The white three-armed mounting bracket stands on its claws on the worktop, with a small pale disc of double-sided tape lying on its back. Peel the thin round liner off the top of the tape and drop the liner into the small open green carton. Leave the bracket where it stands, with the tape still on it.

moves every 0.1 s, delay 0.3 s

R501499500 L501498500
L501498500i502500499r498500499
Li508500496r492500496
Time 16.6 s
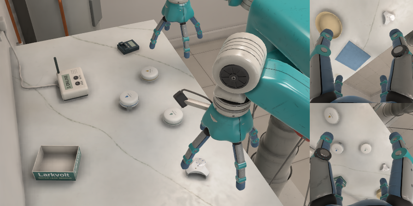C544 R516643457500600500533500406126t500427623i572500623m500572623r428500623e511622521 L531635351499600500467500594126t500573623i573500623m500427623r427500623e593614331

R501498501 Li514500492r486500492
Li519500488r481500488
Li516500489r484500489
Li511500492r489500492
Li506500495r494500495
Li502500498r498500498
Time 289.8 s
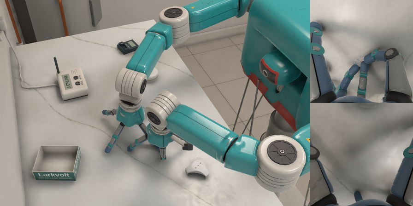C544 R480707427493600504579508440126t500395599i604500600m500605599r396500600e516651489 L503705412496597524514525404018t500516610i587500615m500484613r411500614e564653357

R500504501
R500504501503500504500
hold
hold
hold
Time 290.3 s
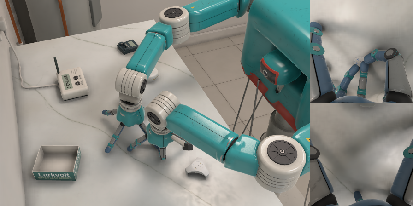C544 R481707427493600504579508440126t500395599i604500600m500605599r396500600e516651489 L503705412496597524514525404018t500516610i587500615m500484613r411500614e564653357

R499505501504500503500m500499501
hold
hold
R500504501503500504500m500498502
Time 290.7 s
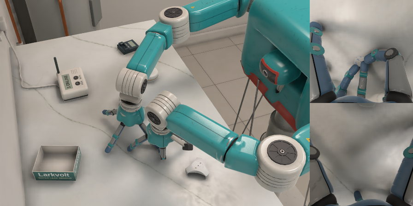C544 R481707427493600504579508440126t500395599i604500600m500605599r396500600e516651489 L503705412496597524514525404018t500516610i587500615m500484613r411500614e564653357

hold
hold
hold
R500505501
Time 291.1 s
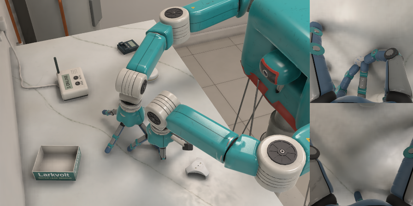C544 R480707427492600505579509440126t500395599i604500600m500605598r396500600e517651488 L503705412496597524514525404018t500516610i587500615m500484613r411500614e564653357

hold
R500505501504500504500m500498503
R500505501
R500506501
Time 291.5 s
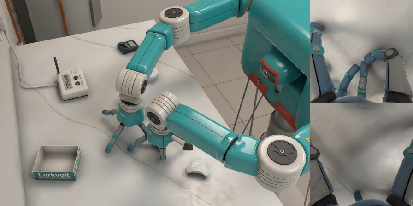C544 R480707427492600505579509440126t500395599i604500600m500605598r396500600e517651488 L503705412496597524514525404018t500516610i587500615m500484613r411500614e564653357

R499506501504500505500 Lt500497499i501500500
R499507502 Lm500502499
Lm500501500
Lm500502499
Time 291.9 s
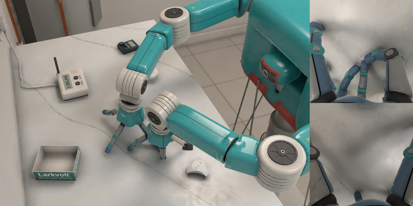C544 R480707427492600505579509440126t500395599i604500600m500605599r396500600e517651488 L503705412496597525514525404017t500517611i587500615m500486611r412500615e564653356

hold
hold
Lr499500500
Rm500497503 Lt500499500i501500499m500500501
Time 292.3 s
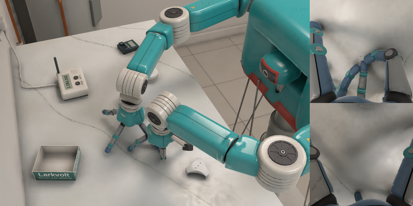C544 R480707427492600505579510440126t500395599i604500600m500605599r396500600e516651489 L503705412496597525514525404014t500516611i589500615m500488610r412500615e564653356

Lm500499501r498500499
Li502500498r498500498
R499508502 Li503500498r496500497
Rm500499501 L500501502i503500498
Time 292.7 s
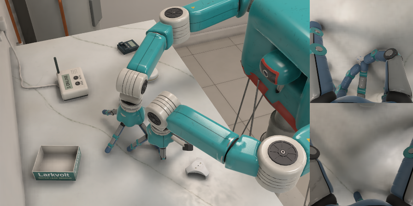C544 R481707427492600505579509440126t500395599i604500600m500605599r396500600e516651489 L503705412496597525514525404013t500515611i589500615m500489610r410500614e564653356

Li503500498r496500496
Rm500499500 L500501502499500499500
R499507502 L500501502496500499500i502500499
R499506501504500504500 L500501502495501499500i502500498r497500497
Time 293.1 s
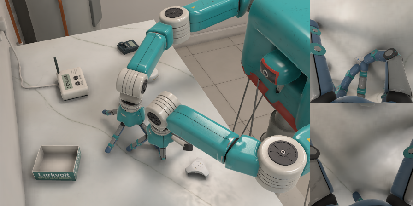C544 R481707426492600505580509440126t500395599i604500600m500604600r396500600e516651489 L503705412496597525514525404014t500515611i592500612m500488610r408500612e564653356

R500505501 L500500502495501499500
R500504501503500503500 L500500502495500499500
L500500502495500499500
R500503501 L500499502495500499500
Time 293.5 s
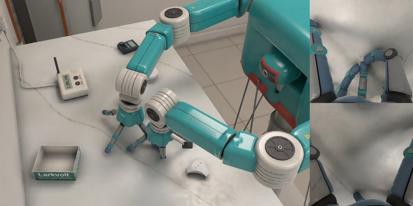C544 R480708427493600505580509440126t500395599i604500600m500605598r396500600e517651488 L503706412498598519513519403013t500515611i593500611m500488610r409500613e563652358

R500502501503500503500 L500499501495500499500i503500497r497500498
R500502501502500502500 Lm500499500
Lt500501500m500497500
R501501501 L501499500m500496500r497500497
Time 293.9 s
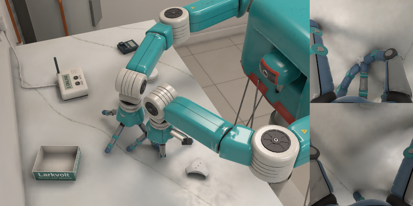C544 R480708427493600505580509440126t500395599i604500600m500605598r396500600e517651489 L503706412499599512514512402014t500515611i592500612m500488610r409500613e562650361

R501501501502500502500 Lm500496501r497500497
R500501501 Lt500501501
R500501501501500502500 L500499500
Lt500501501
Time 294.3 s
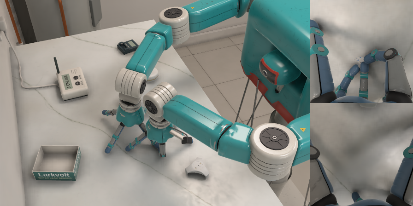C544 R480708427493600505580508440126t500395599i604500600m500605599r396500600e516651489 L504706412499600510514510401017t500516611i592500612m500486610r406500610e561650362

hold
Lt500501501
Rm500498503
hold
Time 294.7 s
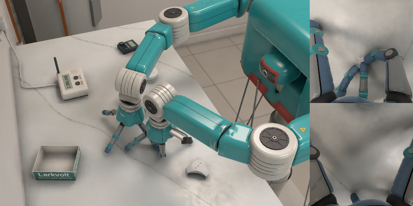C544 R480708427493600504580508440126t500395599i604500600m500605599r396500600e516651489 L503706412499600510514510401019t500516611i592500612m500484611r404500608e561650362

hold
hold
hold
L500500500t500502501
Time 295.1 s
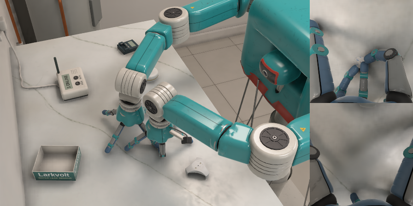C544 R480707427493600504580508440126t500395599i604500600m500604600r396500600e516651489 L503706412499600510514510401019t500516611i592500612m500484611r404500608e561649362

Rm500499501
hold
hold
hold
hold
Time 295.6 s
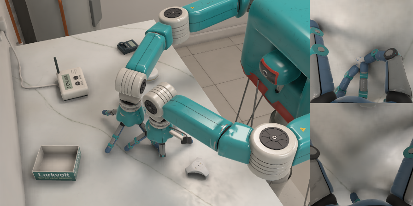C544 R480707427493600504580508440126t500395599i604500600m500605600r396500600e516651489 L503706412499600510514510401019t500516611i592500612m500484611r404500608e561650362

hold
L501499499
L501499498
L501499498
L501499499
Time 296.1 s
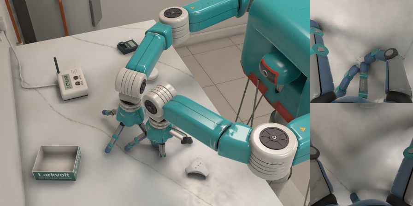C544 R480708427493600504580508440126t500395599i604500600m500605599r396500600e516651489 L503706412499600510514510401019t500516611i592500612m500484611r404500608e561650362

L501500500498500500500
L501500500497500500500t500501502
L500500500496500500500
L500500500496500499500
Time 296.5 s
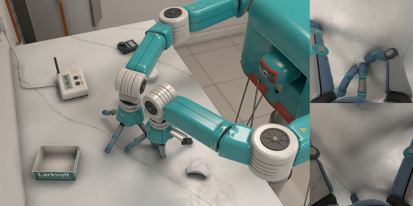C544 R480708427493600504580508440126t500395599i604500600m500605599r396500600e516651489 L503706411499600510514510401020t500517611i592500612m500484611r404500608e561650361

L500501500496500499500t500500501
L500501500496500499500
Lt500501501
hold
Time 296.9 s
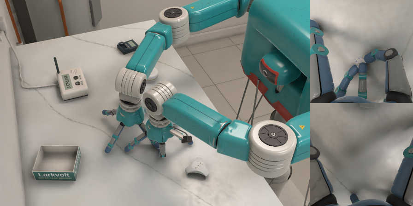C544 R480707427493600504580508440126t500395599i604500600m500605599r396500600e516651489 L503706411500600504514504401019t500516612i592500612m500484611r404500608e560649363

hold
hold
hold
L501500500
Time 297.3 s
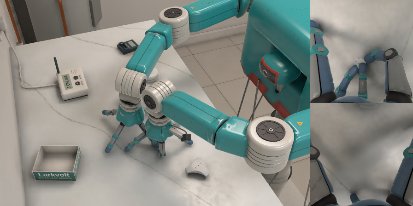C544 R480708427493600504580508440126t500395599i604500600m500605599r396500600e516651489 L503706411500600501514501401019t500516612i592500612m500484611r404500608e560648365

Rm500499501 L501499500
L501499501t500501500
hold
L501500501
hold
L501501501m500499501
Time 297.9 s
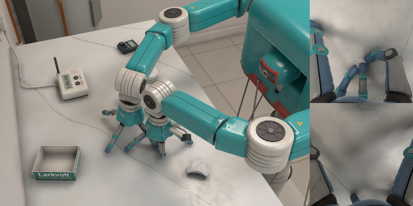C544 R480708427493600504580508440126t500395599i604500600m500605599r396500600e516651489 L503706411500600501514501401019t500516612i592500612m500484611r404500608e560648365

L501501501499500500500
Rm500498502 Lt500499500
R500500500501500501500 L500502500499500500500
L501502500499500500500m500498502
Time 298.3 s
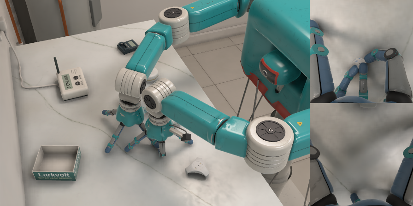C544 R480708427493600504580508440126t500395599i604500600m500605599r396500600e516651489 L504706411500600501514501401019t500517611i592500612m500484611r404500608e560648365

R501499500501500500500
R500499501500500500500
Li504500496m500497503
R500498501 Li505500496
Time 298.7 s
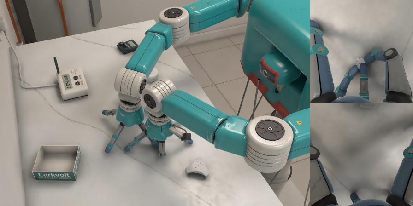C544 R480707427494600504580508440126t500395599i604500600m500605599r396500600e516651489 L504706412500600500514500401018t500516611i592500612m500485610r404500608e560648366

R500498500500500500500m500500499 Li505500495
hold
Rm500501498 Lt500501501m500496504
Rm500502497 Li502500498
